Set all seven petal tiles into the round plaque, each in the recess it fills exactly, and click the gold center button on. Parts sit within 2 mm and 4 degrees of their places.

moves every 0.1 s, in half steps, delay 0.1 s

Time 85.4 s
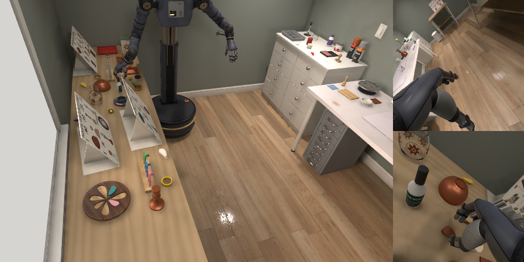C541 R370767710500600500403500477037t515521625i524573625m507572625r490540566l479539560e386719797 L582729752500600500469500595096t515512623i521394624m504394625r487393622l472396602e572694854

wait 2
R500500500
hold
R500506500
R500512498500502500500
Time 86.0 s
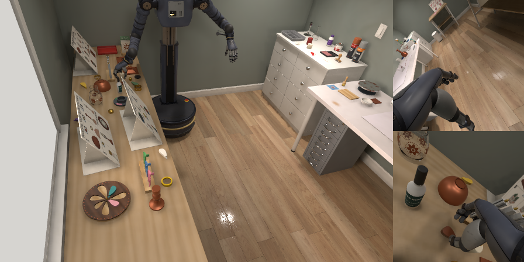C541 R370767710500600500403500477037t515521625i524573625m507572625r490540566l479539560e386719797 L582729752500600500469500595096t515512623i521394624m504394625r487393622l472396602e572694854

R502520498
R502528500500502500500
R502530502500502500500e502502498
R501528504500502500500
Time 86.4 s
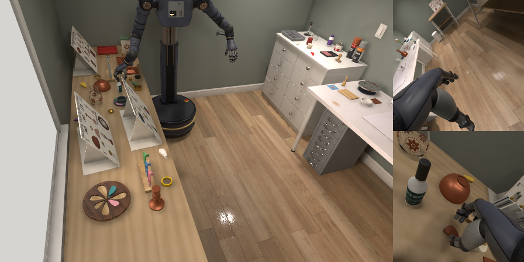C541 R370771710500600500402500478037t515521625i524573625m507572625r490540566l479539560e387719796 L582729752500600500469500595096t515512623i521394624m504394625r487393622l472396602e572694854

R499524504
R498520502
R500514500
R502508500
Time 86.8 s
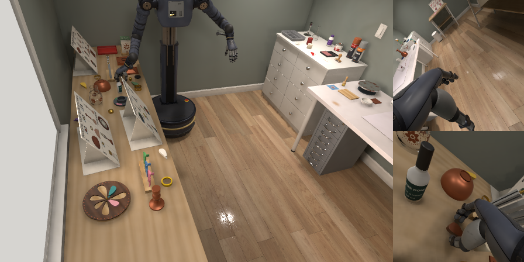C541 R370777710500600500402500479037t515521625i524573625m507572625r490540566l479539560e388720796 L582729752500600500469500595096t515512623i521394624m504394625r487393622l472396602e572694854

R500504500
hold
hold
hold
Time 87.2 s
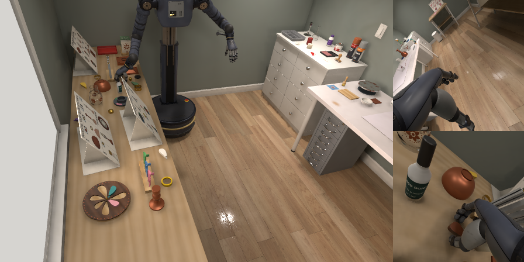C541 R370778710500600500402500479037t515521625i524573625m507572625r490540566l479539560e388720796 L582729752500600500469500595096t515512623i521394624m504394625r487393622l472396602e572694854

Rt500505500i500495500m500495500
hold
Rt500505500i500495500m500495500
Rt500505500i500495500m500495500
Rt500505500i500495500m500495500
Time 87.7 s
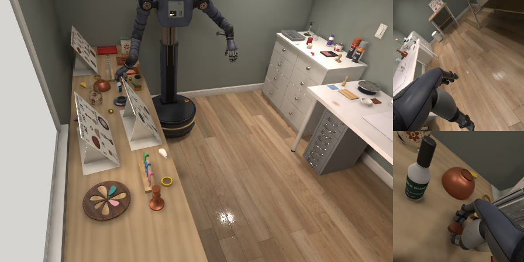C541 R370778710500600500402500479026t515526625i524567625m507567625r490540566l479539560e388720796 L582729752500600500469500595096t515512623i521394624m504394625r487393622l472396602e572694854

Rt500505500i500495500m500495500
Rt500501500i500499500m500499500
Rt500505498i499498499m500498499r500500499l500500499
Rt501508497i499497498m499497498r500500497l500500497
Ri499496499
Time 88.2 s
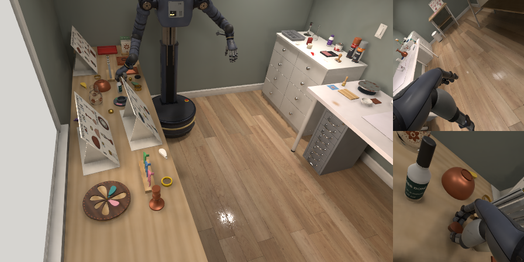C541 R370778710500600500402500479021t515528625i524564626m507564626r490540566l479539560e388720796 L582729752500600500469500595096t515512623i521394624m504394625r487393622l472396602e572694854

Rt501508498m500496499r500500497l501500497
Ri499495499r500500497
Rl500500498
Rr500500497l500500498
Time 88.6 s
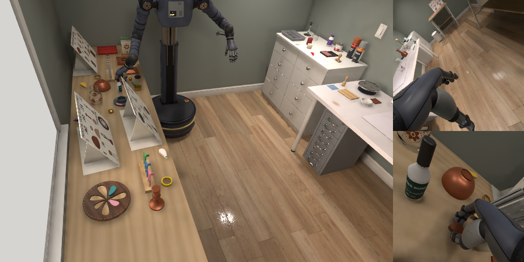C541 R370778710500600500402500479020t515529624i524564625m506564625r490540562l479539556e388720796 L582729752500600500469500595096t515512623i521394624m504394625r487393622l472396602e572694854

hold
R500496500t500508499r500501498l500501498
R500488500
R500474500
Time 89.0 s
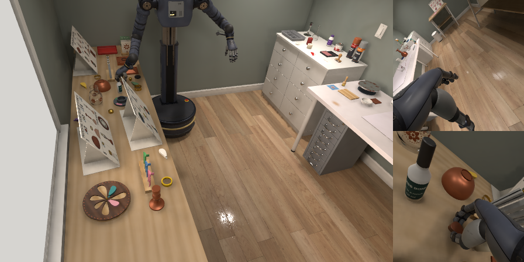C541 R370778710500600500402500479020t515529624i523564625m507563625r490540559l479539554e388720796 L582729752500600500469500595096t515512623i521394624m504394625r487393622l472396602e572695854

R502458500i500496499r500501499l500501499
R509444496
R522434489e497502484
R541438481500494502500
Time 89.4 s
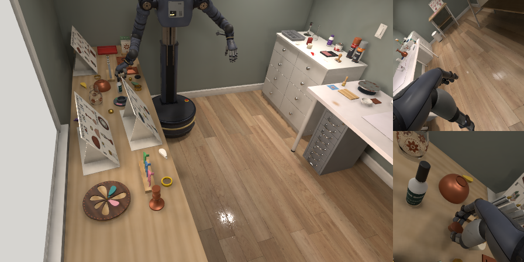C541 R372767710500600500402500479020t515529625i524564625m507563625r490542558l478541552e388720796 L582729752500600500469500595096t515512623i521394624m504394625r487393622l472396602e572695854

R558454474500484502500
R569468467502478500500
R572476465502478500500
R574482464500478500500e515506462
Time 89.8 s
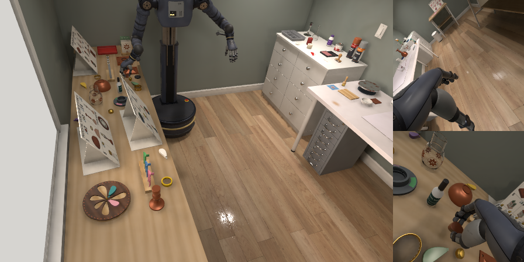C541 R383758705499600500405500470020t515529625i524564625m507563626r490542558l478541552e389721791 L582729752500600500469500595096t515512623i521394624m504394625r487393622l472396602e572695854

R576486464500478498500
R578486463500480498500
R580484463500480500500
R580484461500478500500
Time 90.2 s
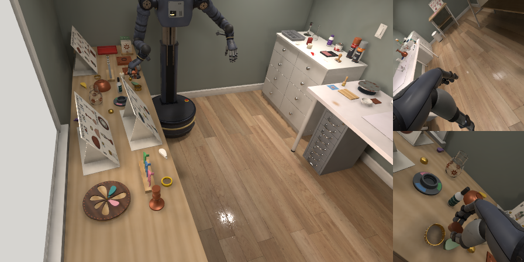C541 R402754696500600500412500453020t515529625i524564625m507563626r490542558l478541552e393723782 L582729752500600500469500595096t515512623i521394624m504394625r487393622l472396602e572694854

R580484461500478498500e527504452
R580484463500480498500
R580486463500480500500
R578486463500480500500
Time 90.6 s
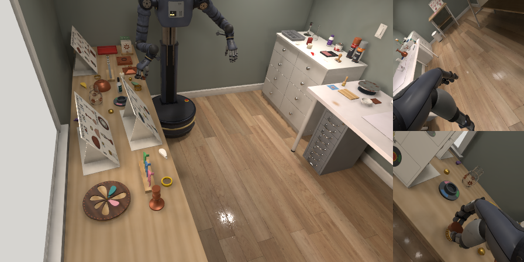C541 R420751687499600500420500439020t515529625i524564625m507563625r490542558l478541552e400724772 L582729752500600500469500595096t515512623i521394624m504394625r487393622l472396602e572695854

R572486465500480498500
R561486469500484498500
R546490476500488500500
R532494485500490500500
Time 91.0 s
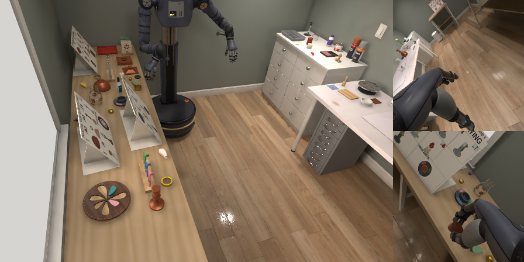C541 R435748680499600501429500429020t515529625i524564625m507563625r490542558l478541552e408723763 L582729752500600500469500595096t515512623i521394624m504394625r487393622l472396602e572695854

R521496494
R514496497500496498500
Rt502508498r500501500
hold
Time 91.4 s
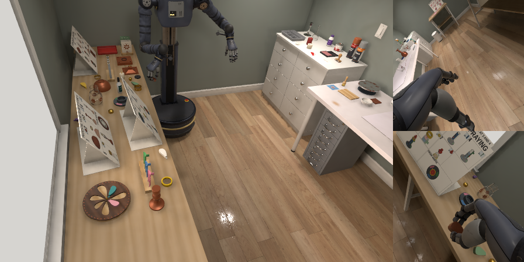C541 R439747678500600501432500426020t515529625i524564625m507563625r490542558l478541552e411723760 L582729752500600500469500595096t515512623i521394624m504394625r487393622l472396602e572695854

hold
B501500500
B503500500
B507500500
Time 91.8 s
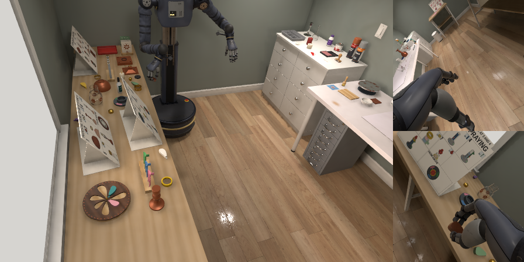C541 R439747678500600500433500426020t516529625i524564625m507563625r490542558l478541552e411723760 L582729752500600500469500595096t515512623i521394624m504394625r487393622l472396602e572695854

B512500501
B516500501
B520500500
B523500500
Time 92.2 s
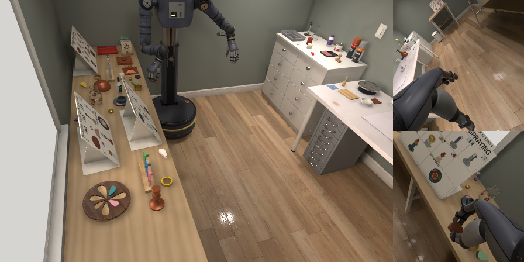C541 R441747673500600500433500426020t516529625i524564625m507563625r490542558l478541552e413723755 L584729747500600500469500595096t515512623i521394624m504394625r487393622l472396602e573695850

B527500500
B531500501
B535500501
B538500501
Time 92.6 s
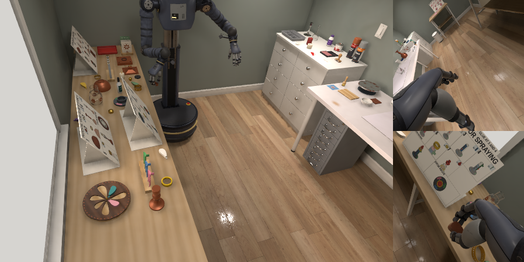C541 R445747661500600500433500426020t516529625i524564625m507563625r490542558l478541552e416723744 L588729735500600500469500595096t515512623i521394624m504394625r487393622l472396602e577695839

B541500500
B544500500
Rt500508498m499496498 B548500501
B551500501
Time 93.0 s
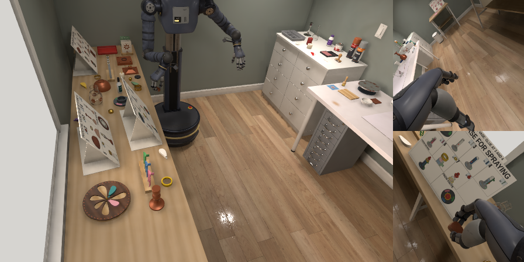C541 R451747643500600500433500426020t516529625i524564625m507563625r490542558l478541552e422723727 L594729717500600500469500595096t515512623i521394624m504394625r487393622l472396602e582695822

B554500501
B556500501
B559500501
B562500501
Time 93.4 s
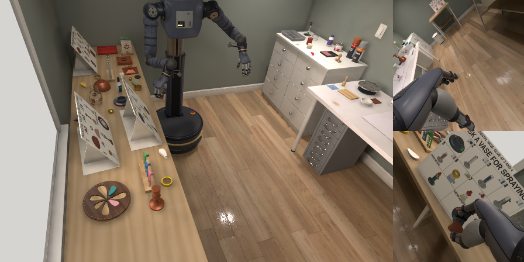C541 R459747620500600501433500426019t515529625i524564625m506563625r490542558l478541552e430723704 L601729695500600500469500595096t515512623i521394624m504394625r487393622l472396602e590695800

B564500501
B565500502
B567500502
B569500501
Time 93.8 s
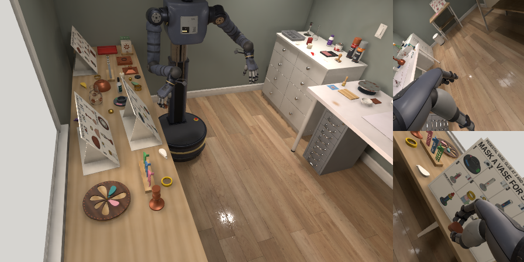C541 R468747593500600501433500425019t515529625i524564625m506563625r490542558l478541552e439723678 L611729668500600500468500595096t515512623i521394624m504394625r487393622l472396602e598695774

B571500501
B572500501
B573500502
B573500502
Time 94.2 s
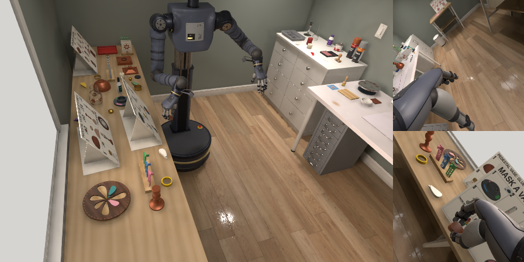C541 R479747563500600501434500425019t515529625i524564625m506563625r490542558l478541552e449723648 L621729638500600500468500595096t515512623i521394624m504394625r487393622l472396602e608695744

B574500501
B575500501
B575500501
B575500502
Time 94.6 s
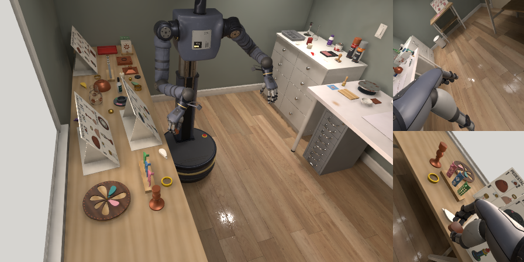C541 R490747531500600500434500425019t515529625i524564625m506563625r490542558l478541552e460723617 L632729608500600500468500595096t515512623i521394624m504394625r487393622l472396602e619695714

B575500502
B574500501
B573500501
B572500501
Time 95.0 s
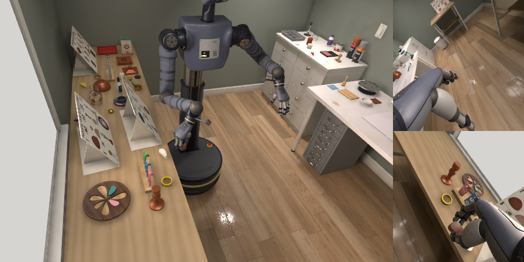C541 R501747500500600501434500425019t515529625i524564625m506563625r490542558l478541552e471723585 L643729577500600500467500594096t515512623i521394624m504394625r487393622l472396602e629695683

B571500502
B570500502
Rt499508498m501497499 B569500501
B567500501
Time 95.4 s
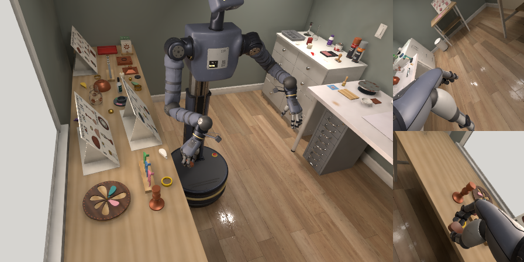C541 R512747470500600501434500424019t515529625i524564625m506563625r490542558l478541552e481723555 L653729548500600500467500594096t515512623i521394624m504394625r487393622l472396602e639695653

B565500501
B563500501
B561500501
B559501501
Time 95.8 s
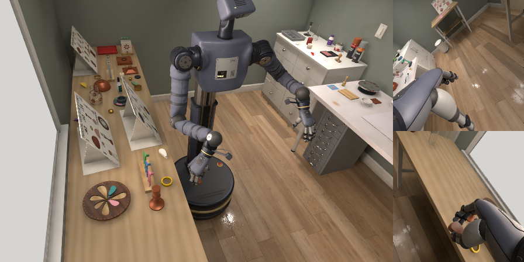C541 R522747443500600501435500424020t514529625i524564625m507564625r490542558l478541552e491723528 L663729521500600500467500594096t515512623i521394624m504394625r487393622l472396602e649695626

B556501501
Rt502507498m499495498 B553500500
B550500499
B547500500
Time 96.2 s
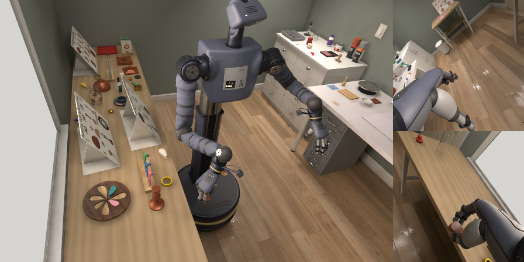C541 R531747420500600501435500424020t514529624i524564625m506564625r490542558l478541552e500723504 L672729499500600500466500594096t515512623i521394624m504394625r487393622l472396602e657695603

B544500501
B541500501
B537500501
B533500500
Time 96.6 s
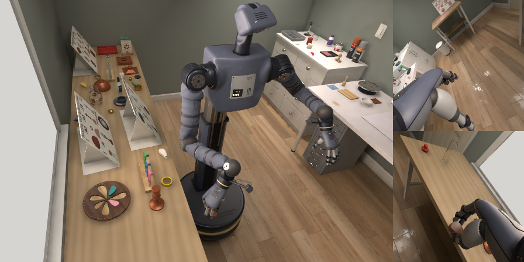C541 R538747402500600501435500424020t515529624i524564625m506563625r490542558l478541552e506723485 L678729481500600500466500594096t515512623i521394624m504394625r487393622l472396602e664695585

B530500500
B526500500
B522500501
B519500501
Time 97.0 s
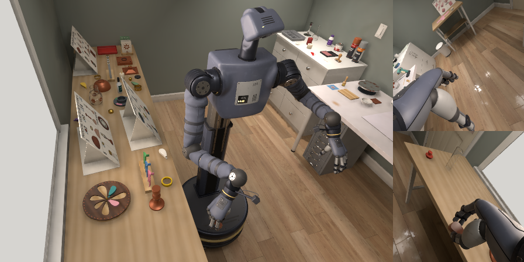C541 R542747390500600501435500424020t515529624i524564625m506563625r490542558l478541552e511723472 L682729469500600500466500594096t515512623i521394624m504394625r487393622l472396602e668695572

B515500500
B511500500
B507500500
hold
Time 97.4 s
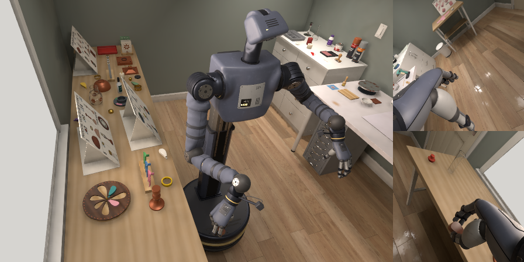C541 R544747385500600501435500424020t515529624i524564625m506563625r490542558l478541552e513723466 L685729464500600500466500594096t515512623i521394624m504394625r487393622l472396602e671695566

hold
hold
R490498502500502500500
R478500501500506500500
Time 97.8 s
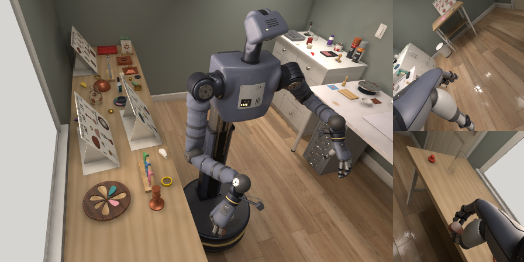C541 R544747385500600500435500424020t515529624i524564625m506563625r490542558l478541552e514723465 L685729464500600500466500594096t515512623i521394624m504394625r487393622l472396602e671695565

R458504505500512500500
R438508509500518500500
R422510510500522500500
R412512508500524500500
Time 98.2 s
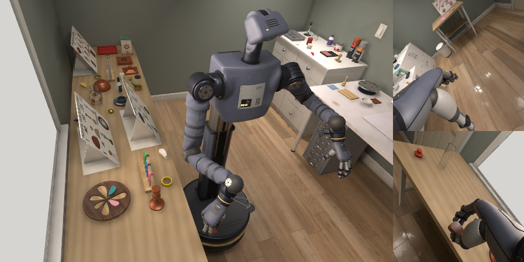C541 R533748386500600501427500431020t515529624i524564625m506563625r490542558l478541552e510723468 L685729464500600500466500594096t515512623i521394624m504394625r487393622l472396602e671695565

R407512507500524500500
R405510505500524502500e462498514
R405508505500526502500
R406508507500526500500
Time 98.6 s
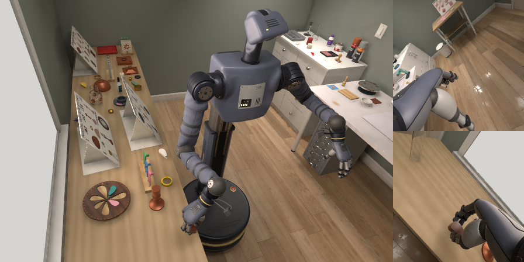C541 R513750387500600501416500446020t515529624i524564625m506563625r490542558l478541552e503723472 L685729464500600500466500594096t515512623i521394624m504394625r487393622l472396602e671695565

R406508509500526500500
R406508511500526500500e468494511
R406506511498524502500
R407506513500524502500
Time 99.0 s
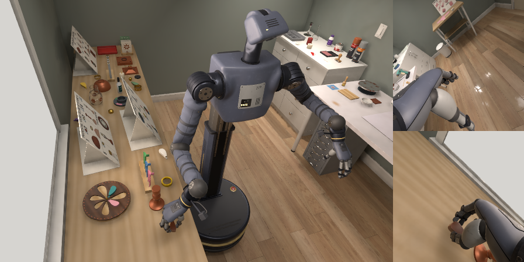C541 R492752389501600500407501464020t515529624i524564625m506563625r490542558l478541552e496722475 L685729464500600500466500594096t515512623i521394624m504394625r487393622l472396602e671695565

R407506513500526500500
R409506513500526500500
R411508516500526500500
R410510520500528502500e476492503
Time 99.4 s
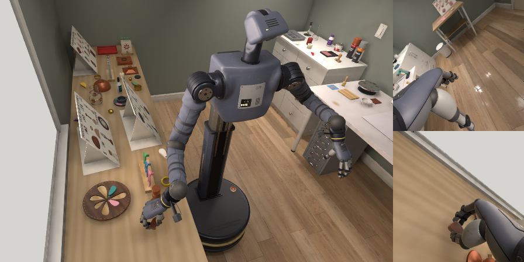C541 R472754392501600500402501482020t515529624i524564625m506563625r490542558l478541552e491721476 L685729464500600500466500594096t515512623i521394624m504394625r487393622l472396602e671695565

R409512525500526502500
R410510529500522500500
R411508535500520500500
R414506540498520502500
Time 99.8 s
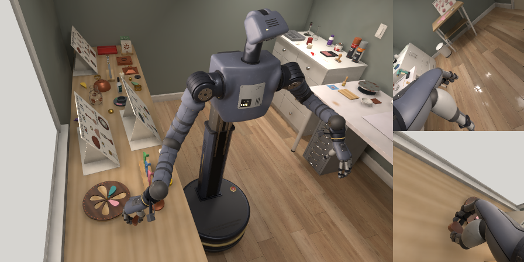C541 R451756398501600500400501501020t515529624i524564625m506563625r490542558l478541552e486719477 L685729464500600500466500594096t515512623i521394624m504394625r487393622l472396602e671694565

R417510542500522502500
R419512541500522500500t500508498i499496499m500497499e474490512
R419514543500522500500
R420514547500522502500
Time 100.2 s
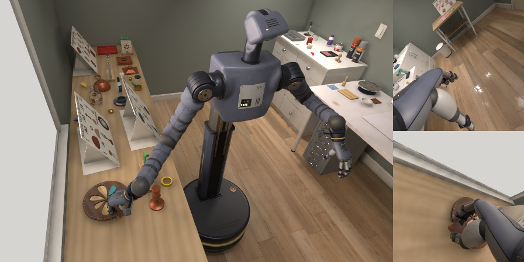C541 R433759407501600500402501517020t515529624i524564625m506563625r490542558l478541552e481718480 L685729464500600500466500594096t515512623i521394624m504394625r487393622l472396602e671695565

R420514547500520502500
R420516547500520500500
R425512544500520500500
R432508538500518502500
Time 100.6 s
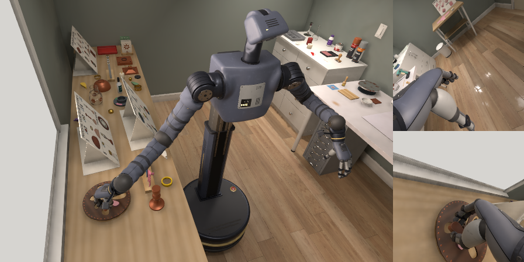C541 R415762417501600500406501533019t514529624i524564625m506563625r490542558l478541552e476715482 L685729464500600500466500594096t515512623i521394624m504394625r487393622l472396602e671695565

R441506531500516502500
R454504524500512500500
R471502516500508500500
R484502510
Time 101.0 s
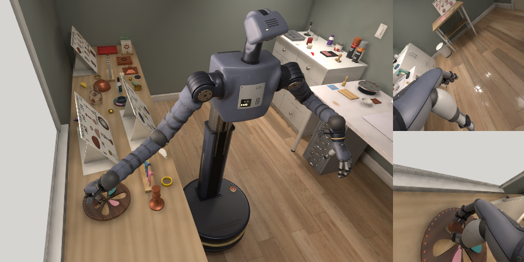C541 R403763423501600500410501543019t514529624i524564625m506563625r490542558l478541552e472713480 L685729464500600500466500594096t515512623i521394624m504394625r487393622l472396602e671695565

R493502506500502502500
hold
hold
hold
R502504500502500500500
